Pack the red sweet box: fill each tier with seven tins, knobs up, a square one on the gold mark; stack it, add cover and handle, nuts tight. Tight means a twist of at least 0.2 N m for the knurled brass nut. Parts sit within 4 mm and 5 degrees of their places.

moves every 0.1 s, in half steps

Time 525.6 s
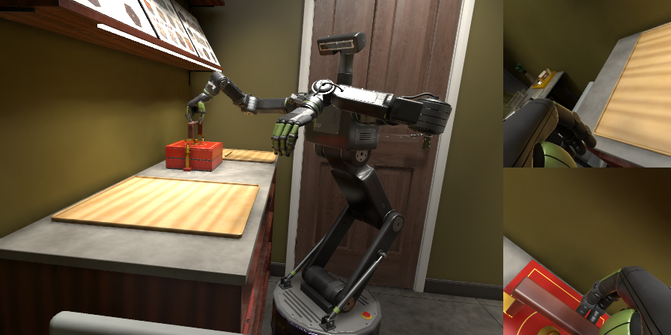C512 R433535624499600501401499512017t515529624i523561625m505561625r490543556l478542551e498515681 L521541472484598485574521564025t515473624i521434625m504433626r488434622l473431609e617511462

R502498500
hold
hold
hold
hold
R502496502
hold
hold
R502498502
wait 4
R502498502500502498500
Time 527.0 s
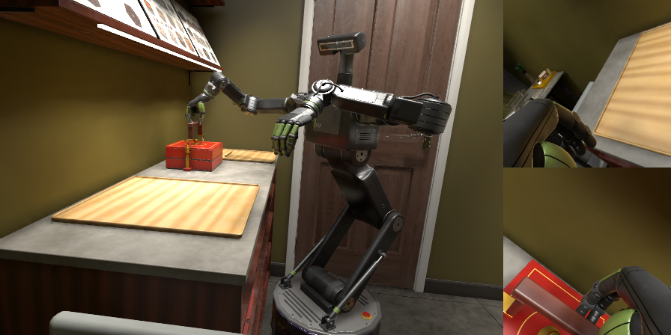C512 R433535624499600501401499512017t515529624i523561625m505561625r490543556l478542551e498515681 L521541472484598485574521564025t515473624i521434625m504433626r488434622l473431609e617511462

R502500502498502498500
R502500500
R502500500
R502500500
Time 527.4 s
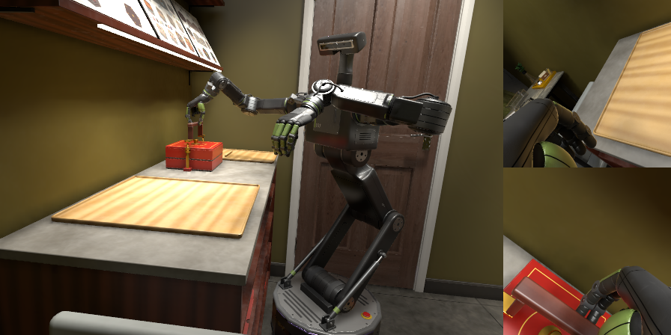C512 R433536624500600500401500513017t515529624i523561625m505561625r490543556l478542551e498515681 L521541472484598485574521564025t515473624i521434625m504433626r488434622l473431609e617511462

R504502501
R504502501
hold
R502500500
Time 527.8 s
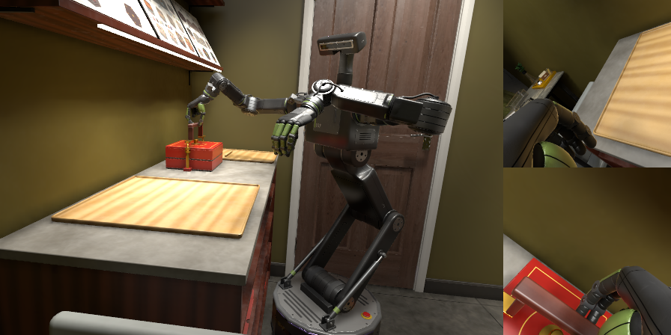C512 R433537624500600500401500513017t515529624i523561625m505561625r490543556l478542551e499516681 L521541472484598485574521564025t515473624i521434625m504433626r488434622l473431609e617511462

R502500500
R502500502
R502500502
R502502502
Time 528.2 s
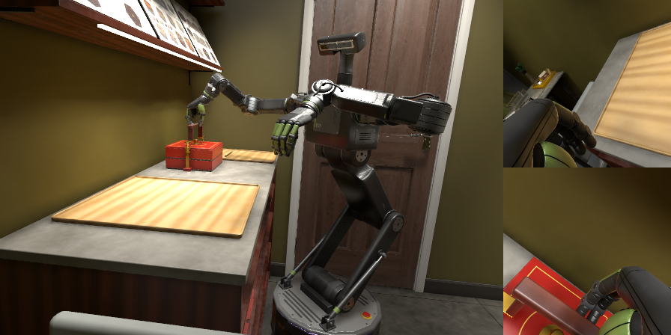C512 R433538624500600500401500513017t515529624i523561625m505561625r490543556l478542551e499516682 L521541472484598485574521564025t515473624i521434625m504433626r488434622l473431609e617511462

hold
hold
R502498500
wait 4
R504498501
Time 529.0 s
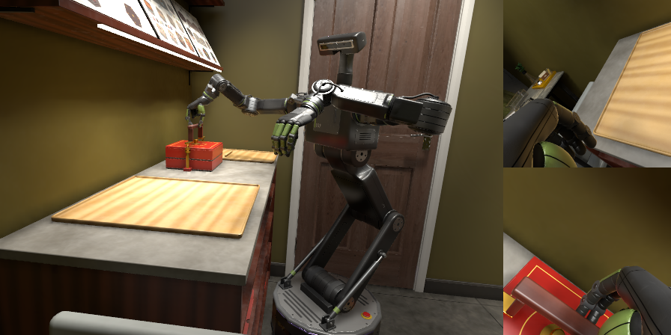C512 R433538624500600500401500513017t515529624i523561625m505561625r490543556l478542551e499516682 L521541472484598485574521564025t515473624i521434625m504433626r488434622l473431609e617511462

R504500501
R502502500
R502502500
R502504500
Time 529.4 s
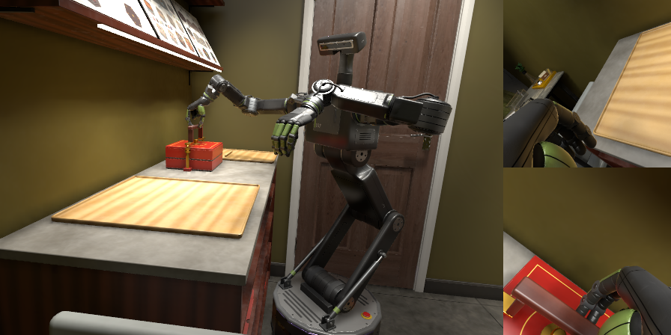C512 R433539624500600500401500513017t515529624i523561625m505561625r490543556l478542551e499517682 L521541472484598485574521564025t515473624i521434625m504433626r488434622l473431609e617511462

R502504500
R502504500t500518494i500493498
R502502502
R502502502
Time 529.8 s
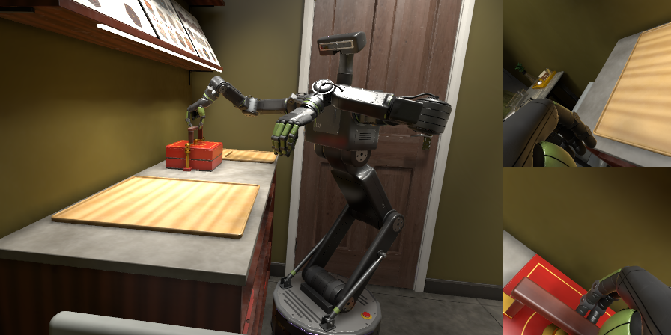C512 R433541624500600500401500513017t515529624i524561625m505561625r490543556l478542551e499517682 L521541472484598485574521564025t515473624i521434625m504433626r488434622l473431609e617511462

R502502502
R502502502
R502502500
R502500500
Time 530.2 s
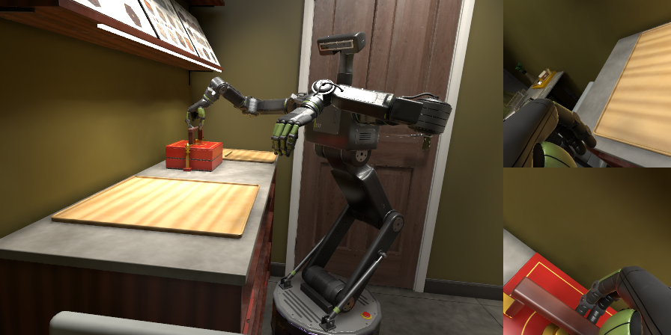C512 R433542624500600500401500513017t515529624i524561625m505561625r490543556l478542551e499517682 L521541472484598485574521564025t515473624i521434625m504433626r488434622l473431609e617511462

R502500500
R502500502
R502500502
R502500500
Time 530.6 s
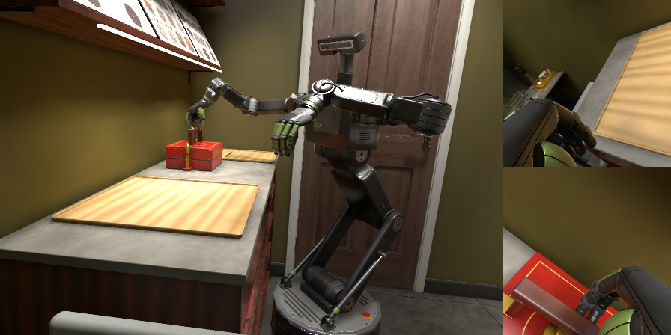C512 R433542624500600500401500513017t515529624i524561625m505561625r490543556l478542551e499518682 L521541472484598485574521564025t515473624i521434625m504433626r488434622l473431609e617511462

R502500500
hold
R502500500
hold
hold
R502498502
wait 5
Rt500509498i499496499m500495498
R502498500t499500500i500499500m500499500
Rt500498500i500502500m500502500
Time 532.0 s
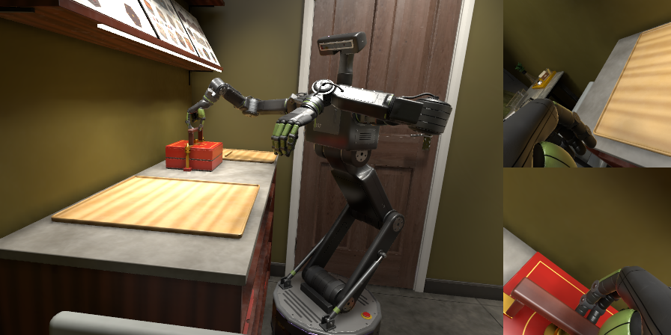C512 R433543624500600500401500513018t514528624i524562625m506561625r490543556l478542551e499518682 L521541472484598485574521564025t515473624i521434625m504433626r488434622l473431609e617511462

Rt500496500i500504500m500504500
Rt500492500i500511500m500511500r500499502l500499501
Rt501492500i500510500m500511500r500497503l501498505
Rt501496500m501507500r500498506l500499503
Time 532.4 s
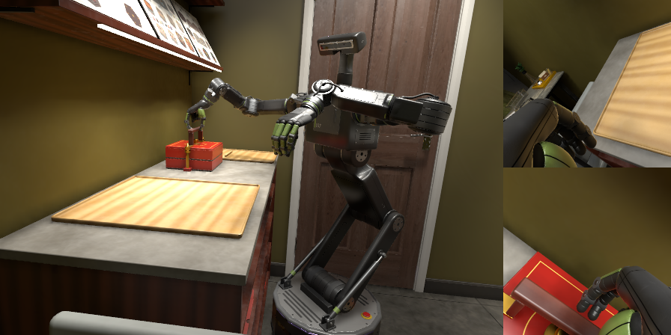C512 R433543624500600500401500513035t514521624i524571625m506571625r490541558l478541552e499518682 L521541472484598485574521564025t515473624i521434625m504433626r488434622l473431609e617511462

Rl500498505
Rr500500503l500499504
Rr500500502
Rr500500502l501499502
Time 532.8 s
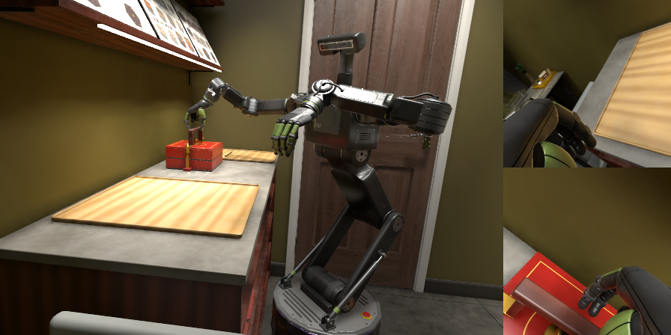C512 R433543624500600500401500513038t515520624i524573625m506573625r490540563l478539558e499518682 L521541472484598485574521564025t515473624i521434625m504433626r488434622l473431609e617511463

Rr500500502l500500501
R502494502r500500502l500500501
R502490502r500500502l500500501
R502484502
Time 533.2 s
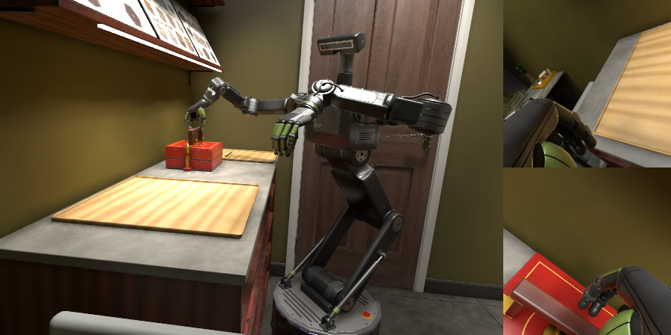C512 R433542624500600500401500513038t515520624i524573625m506573625r490540565l479539559e499518682 L521541472484598485574521564025t515473624i521434625m504433626r488434622l473431609e617511462

R502480500
R502478502
R501478506
R502480512
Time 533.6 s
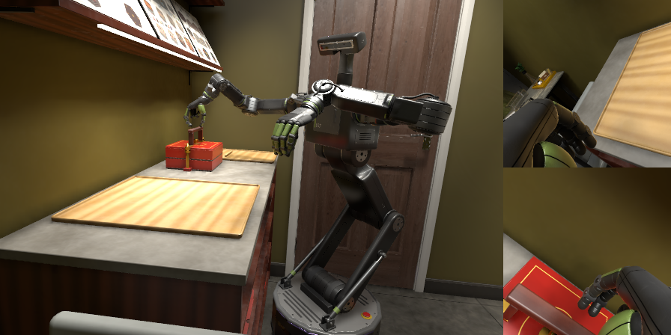C512 R433537624500600500401500512038t515520624i524573625m506573625r490540566l479539560e499516682 L521541472484598485574521564025t515473624i521434625m504433626r488434622l473431609e617511462

R502484520
R502488524
R503492528
R502496532500502500500
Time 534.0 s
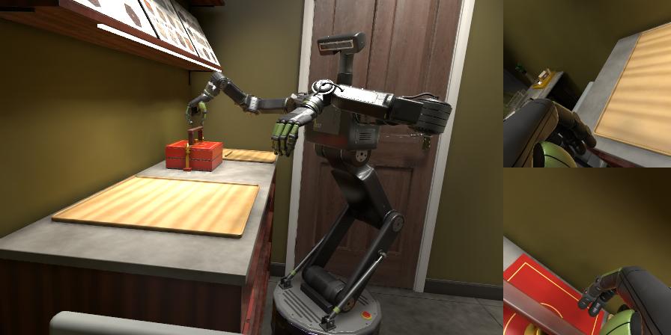C512 R433536630500600500401500513038t515520624i524573625m506573625r490540566l479539560e501516685 L521541472484598485574521564025t515473624i521434625m504433626r488434622l473431609e617511462

R501500538500506500500
R500500545500508500500
R500500547500508500500
R501500551500508500500
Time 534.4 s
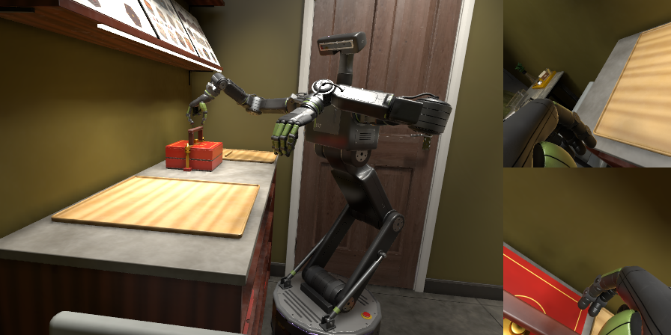C512 R433536639500600500402500518038t515520624i524573625m506573625r490540566l479539560e504515689 L521541472484598485574521564025t515473624i521434625m504433626r488434622l473431609e617511462

R502502555500508500500
R500502557500510500500
R498502557500510500500
R497502560500510502500
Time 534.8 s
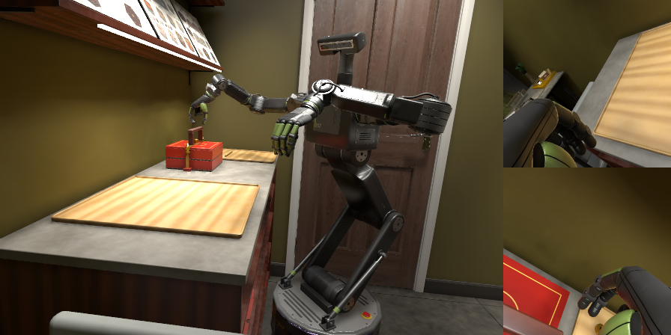C512 R432537652500600500403500525038t515520624i524573625m506573625r490540566l479539560e509514695 L521541472484598485574521564025t515473624i521434625m504433626r488434622l473431609e617511462

R497504564500510502500
R496508568500510500500
R493514574500510500500
R492518581500510500500
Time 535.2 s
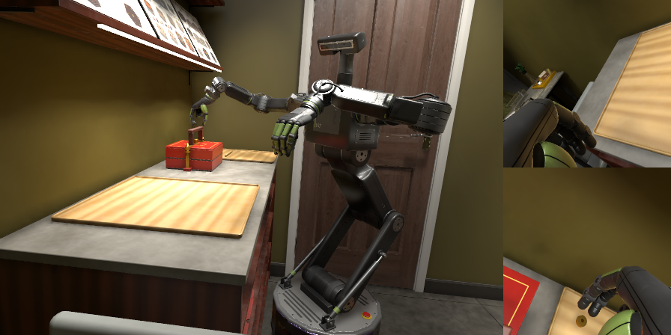C512 R431540667500600500405500532038t515520624i524573625m506573625r490540566l479539560e515513701 L521541472484598485574521564025t515473624i521434625m504433626r488434622l473431609e617511462

R491522585500512500500
R491524585500512500500
R489528585500512500500
R489528585502512502500
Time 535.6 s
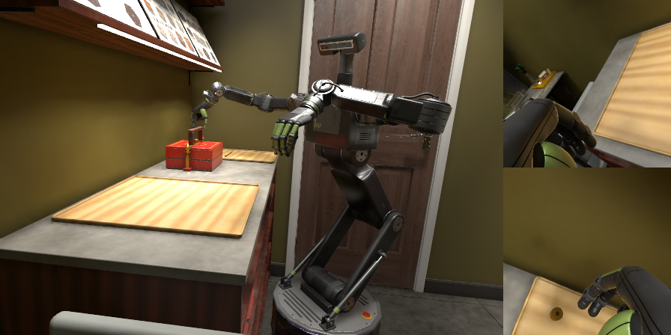C512 R428546686501600499409501541038t515520624i524573625m506573625r490540566l479539560e521512705 L521541472484598485574522564025t515473624i521434625m504433626r488434622l473431609e617511462

R491528583502512502500
R492528577500510502500
R493526570500510500500
R494528564500510500500
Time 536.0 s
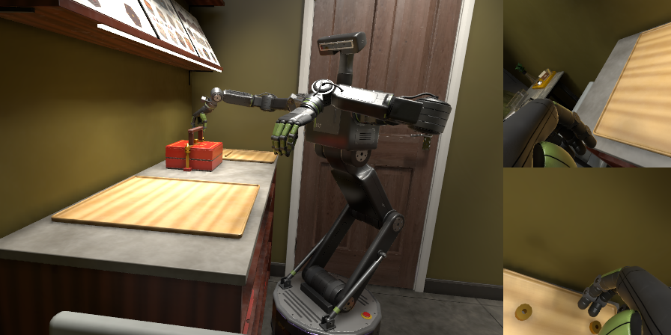C512 R426553702501600500412501548038t515520624i524573625m506573625r490540566l479539560e523511706 L521541472484598485574522564025t515473624i521434625m504433626r488434622l473431609e617511462

R493530560500510502500
R493534560500510502500
R495536560500510502500
R494540558502510500500
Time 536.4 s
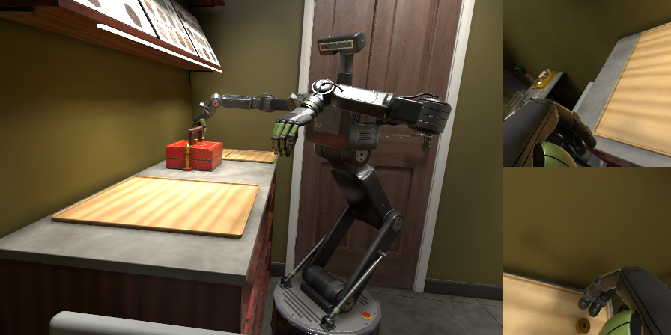C512 R424561716500600500416500554038t515520624i524573625m506573625r490540566l479539560e522512706 L520541473484598485574521564025t515473624i521434625m504433626r488434622l473431609e617511462

R494538556502510500500
R493536550500508502500
R496532543500506502500
R498526535502506502500
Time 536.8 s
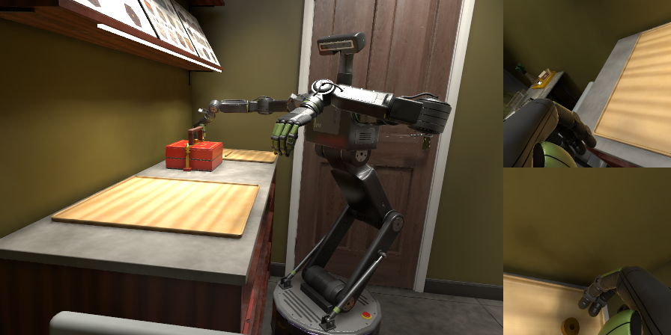C512 R422570726500600500419500559038t515520624i524573625m506573625r490540566l479539560e519515704 L520541473484598485574521564025t515473624i521434625m504433626r488434622l473431609e617511462

R498516523
R500506512500502500500
hold
R502498500
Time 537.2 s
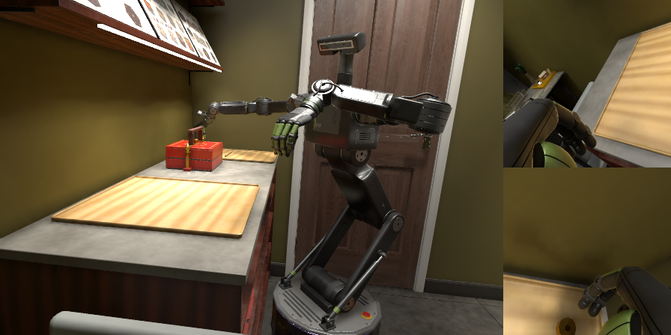C512 R422572729500600500420500560038t515520624i524573625m506573625r490540566l479539560e518517702 L521541472484598485574521564025t515473624i521434625m504433626r488434622l473431609e617511462

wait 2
Rt500499501i500502501
Rt500492501i498510502m499490494
Rt500481502i496521502m498479480
Rt500474499i495526499m499473461
Rt500476497i494522496m501481458
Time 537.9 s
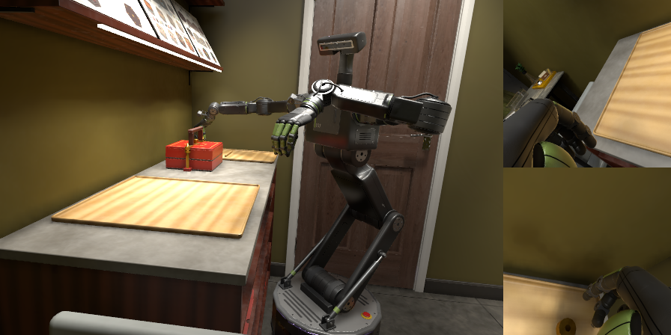C512 R422572729500600500420500560055t515503626i521594627m505551604r490540566l479539560e518517702 L521541472484598485574521564025t515473624i521434625m504433626r488434622l473431609e617511462

Rt500485497i494512496m501493473
Rm501499489
Rm500500496
Ri500503499
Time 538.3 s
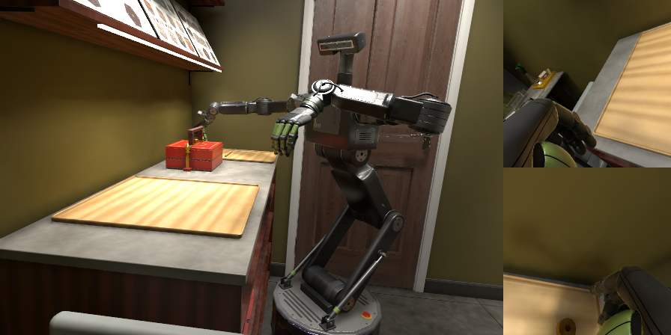C512 R422572729500600500420500560070t515488623i515603625m506544576r490540566l479539560e518517702 L521541472484598485574521564025t515473624i521434625m504433626r488434622l473431609e617511462

Rt500503501i500497501
R502500500500498500500t500511501i500488501
R500504500500492500500t500511501
R498510500500488500500t500513500i500490499
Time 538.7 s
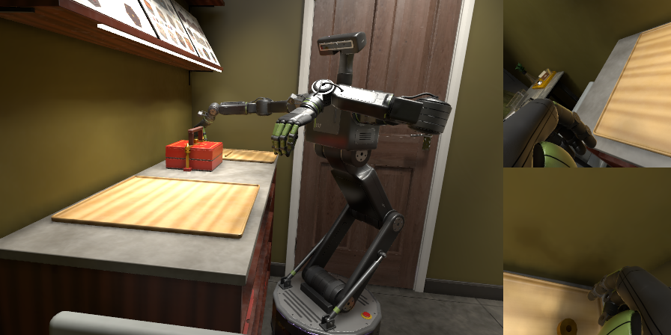C512 R421573729500600500418500557054t515499624i515591626m506544574r490540566l479539560e517517702 L521541472484598485574522564025t515473624i521434625m504433626r488434622l473431609e617511462

R498516502500484502500t500511500i500491500
R498518502500484502500t500512500i500489500
R498516502500488500500t500513500i500488500
R500514500500492500500t500511500i500489500e493500495
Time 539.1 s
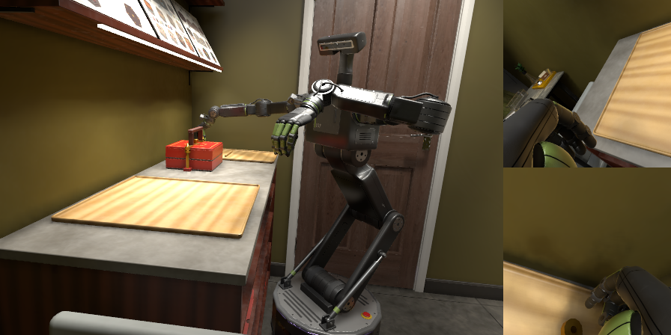C512 R420577729500600500412500548033t515513624i515578625m506544574r490540566l479539560e516519701 L521541473484598485574522564025t515473624i521434625m504433626r488434622l473431609e617511462

R502512500t500509500i500495500
R502508502t500502500i500496500
R504508499t500502500
R504508499t500500499i500497500
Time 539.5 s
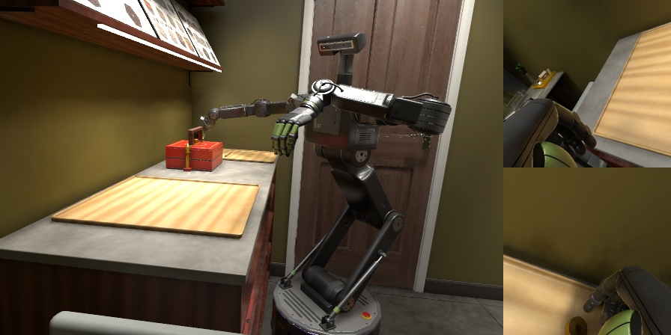C512 R420580729500600500412500547025t515518624i515574626m506544574r490540566l479539560e516519701 L521541472484598485574522564025t515473624i521434625m504433626r488434622l473431609e617512462

R502506500t501507499i501491499m500500499r500500499l500500499
R502504498t500501500i500498500m501500500r499500500l501500500
R502502498t500501501i500502500
R504502499m500500501r500500501
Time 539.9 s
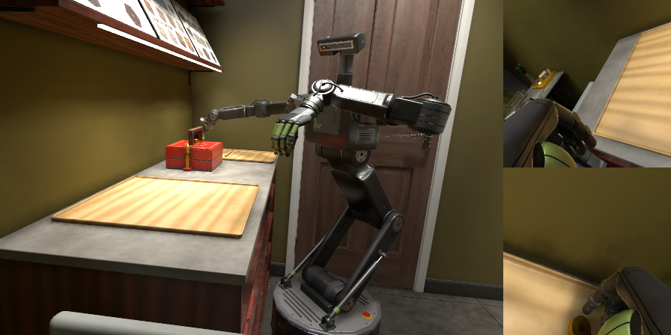C512 R420581729500600500412500547022t515521624i516572625m507543574r490540566l479539560e515519700 L521541472484598485574521564025t515473624i521434625m504433626r488434622l473431609e617512462

R504502499
hold
R502500500
hold
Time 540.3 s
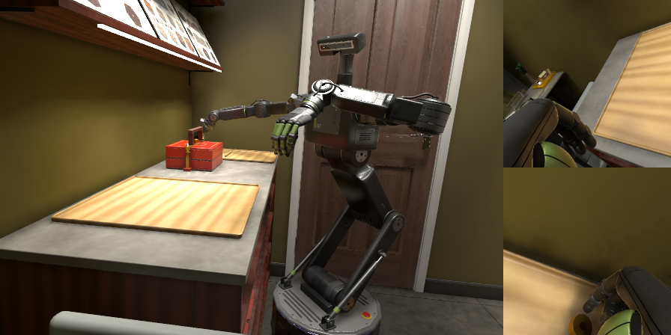C512 R420582729500600500412500547023t515521625i516574626m506543574r490540566l479539560e515520700 L521541473484598485574522564025t515473624i521434625m504433626r488434622l473431609e617512462

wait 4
R504494497
hold
hold
hold
Rt500507500i500495500
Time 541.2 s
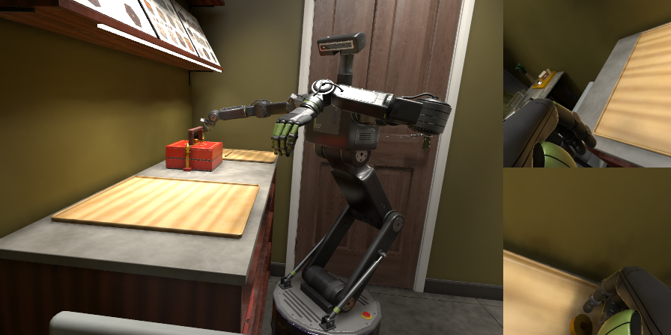C512 R421582729500600500412500547023t515521625i516574626m506543574r490540566l479539560e516520700 L521541472484598485574521564025t515473624i521434625m504433626r488434622l473431609e617512462

hold
Rt499507500i499495500
Rt499506500i499495500
Rt500505500i500495500
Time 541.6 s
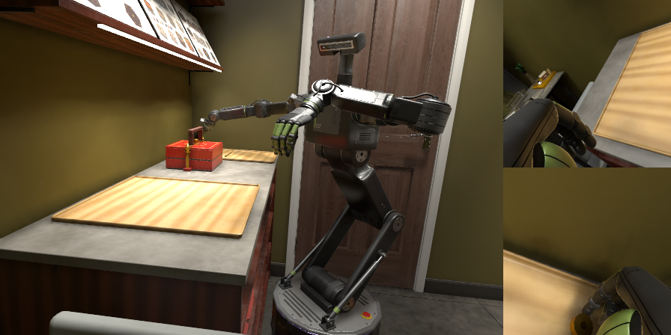C512 R421582729500600500412500547013t515528625i515568626m506543574r490540566l479539560e516520700 L521541472484598485574521564025t515473624i521434625m504433626r488434622l473431609e617512462

Rt500501499i500498499
Rt501505498i501494498m500500499r500500499l500500499
Rt501509497i501490497m500500497r500500497l500500498
Rt501511497i501490498l500500497
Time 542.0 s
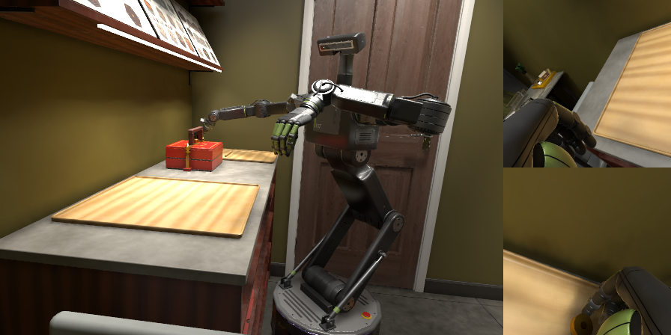C512 R421582729500600500412500547011t515529624i515567625m506544573r490540565l479539559e516520700 L521541473484598485574521564025t515473624i521434625m504433626r488434622l473431609e617512462

Rm500500497r500500497
R504496499t501509498i501492498m500500497r500500497l501500497
Rt501505499i501495499m500500497r500500497
Rt500504499i500496499m500500497r500500497l500500498
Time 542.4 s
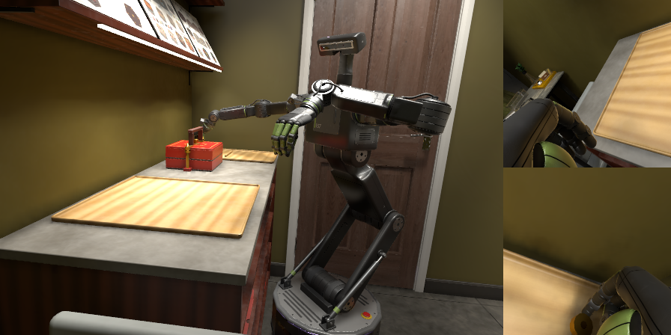C512 R421582729500600500412500547011t515529624i515567625m506544569r490540561l479539555e516520700 L521541473484598485574521564025t515473624i521434625m504433626r488434622l473431609e617512462

Rm500500497r500501498l500501499
hold
Rl500501500
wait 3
Ri501495499m500500501r499501501
hold
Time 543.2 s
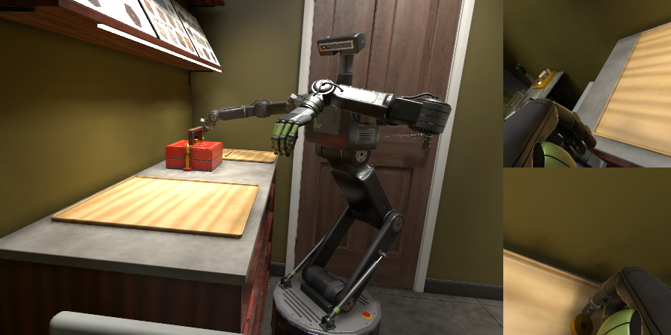C512 R421582729500600500412500547012t515529624i515567625m506544567r490541560l479540554e516520700 L521541472484598485574521564025t515473624i521434625m504433626r488434622l473431609e617512462

hold
R502494500
R502490500
R504486499
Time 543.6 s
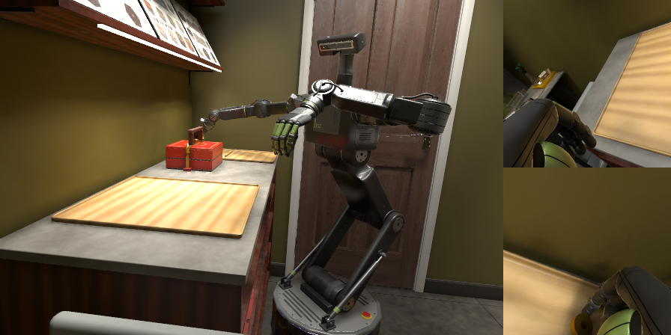C512 R421582729500600500412500547012t515529624i515567625m506544567r490542560l479540555e516519700 L521541472484598485574521564025t515473624i521434625m504433626r488434622l473431609e617512462

R504484499
R502484500
R502484498
R502488498
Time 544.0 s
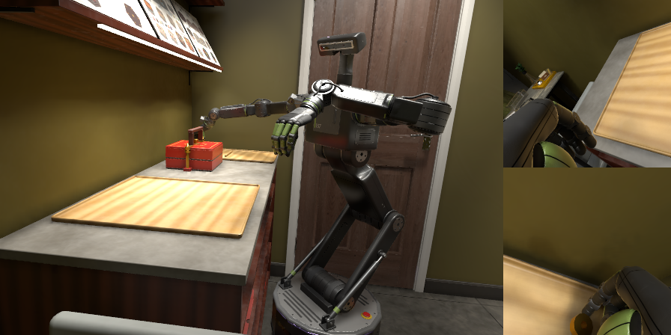C512 R421579729500600500412500547012t515529624i515567625m506544567r490542560l479540555e516519701 L521541472484598485574522564025t515473624i521434625m504433626r488434622l473431609e617512462

R502490500
hold
hold
hold
R505494495
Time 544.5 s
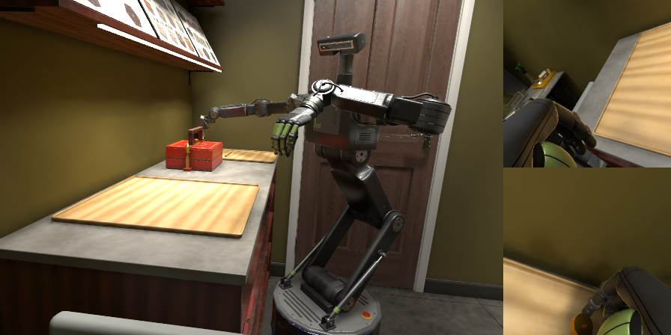C512 R420578729500600500412500547012t515529624i515567625m506544567r490542560l479540555e516518701 L521541472484598485574521564025t515473624i521434625m504433626r488434622l473431609e617512462

R507494493
R508490488500498500500
R509488484500496500500
R512486477500496500500
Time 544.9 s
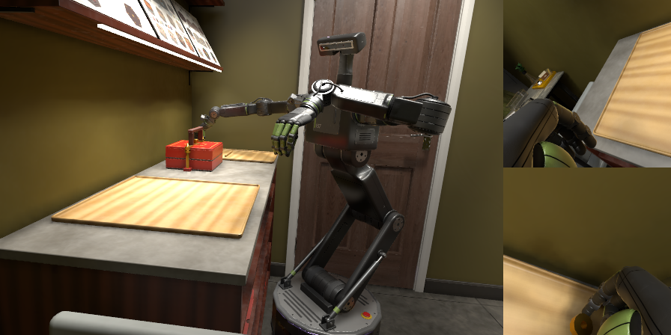C512 R421577727500600500411500546012t515529624i515567625m506544567r490542560l479540555e518517703 L521541473484598485574521564025t515473624i521434625m504433626r488434622l473431609e617512462

R513486473500496500500
R513484473500496500500
R515482471500494500500
R515480469500494500500
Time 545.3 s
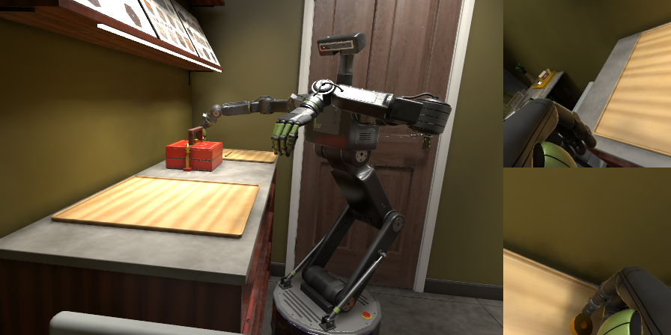C512 R424574721500600500410500543012t515529624i515567625m506544567r490542560l479540555e522514706 L521541472484598485574521564025t515473624i521434625m504433626r488434622l473431609e617512462

R514482467498494500500
R514482467498494500500
R514482465500492500500
R513480461500492500500
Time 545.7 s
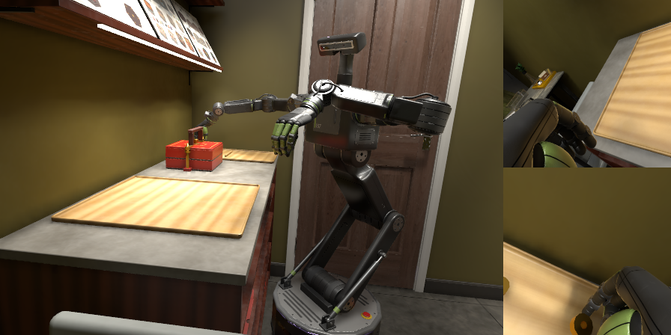C512 R426571714500600500408500538012t515529624i515567625m506544567r490542560l479540555e526512708 L521541472484598485574521564025t515473624i521434625m504433626r488434622l473431609e617512462

R515480459500492500500
R514478457500492500500
R516476452500490500500
R515476450500490500500
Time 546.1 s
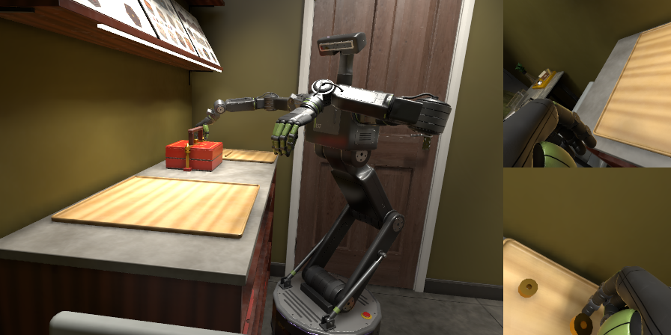C512 R429567705500600500405500532012t515529624i515567625m506544567r490542560l479540555e528510709 L521541472484598485574521564025t515473624i521434625m504433626r488434622l473431609e617512462

R515476450500490500500
R513476451498488500500
R514476453498488500500
R514476453500490500500
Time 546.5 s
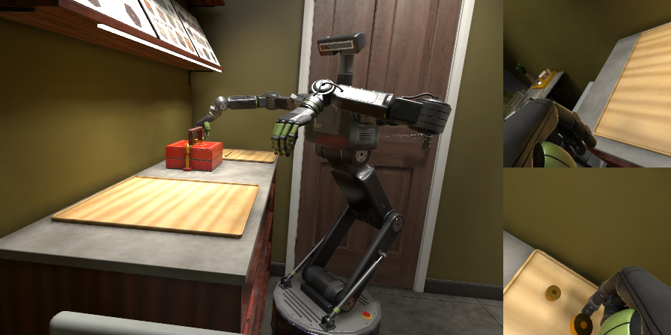C512 R432563694499600500403500524012t515529624i515567625m506544567r490542560l479540555e530508710 L521541472484598485574521564025t515473624i521434625m504433626r488434622l473431609e617512462

R514476453500490498500
R512476455500490498500
R510476455500490500500
R510474457500490500500
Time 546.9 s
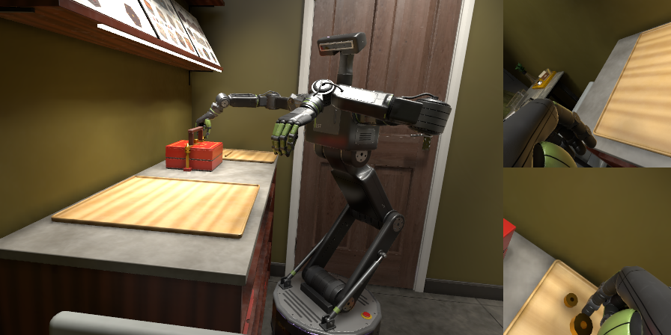C512 R434558685500600500402500517012t515529624i515567625m506544567r490542560l479540555e529508710 L521541472484598485574521564025t515473624i521434625m504433626r488434622l473431609e617512462

R510472457500490500500
R510472457500490500500
R510472455500490500500
R510474457498490500500
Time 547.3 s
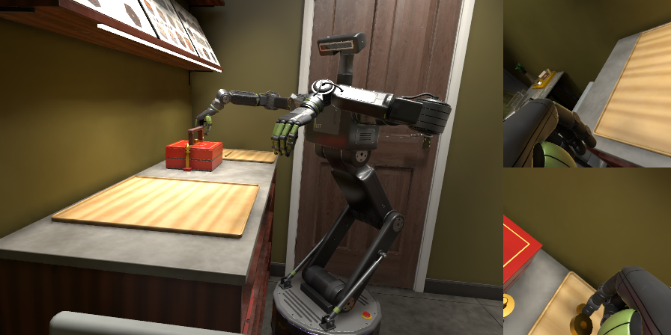C512 R435553675500600500401500510011t515529624i515567625m506544567r490542560l479540555e528509709 L521541472484598485574521564025t515473624i521434625m504433626r488434622l473431609e617512462

R509476460498492500500
R509478462500492500500
R510480464500492500500
R508484466500494500500
